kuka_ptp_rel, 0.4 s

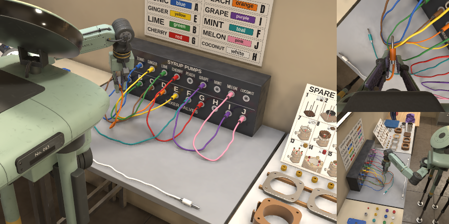R joints -75 114 69 108 -107 -101 -87, 661 147 186, 13 17 -98, 76 -64 -1, 15. Torso joints 618. Base. Camera -423 -712 923, 73 43 -52, 53 -85 4

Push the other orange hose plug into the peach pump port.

PTP_REL {A1 11.29, A2 0.98, A3 1.24, A4 -8.38, A5 0.74, A6 0.49, A7 13.03}
GRIP(0.0)
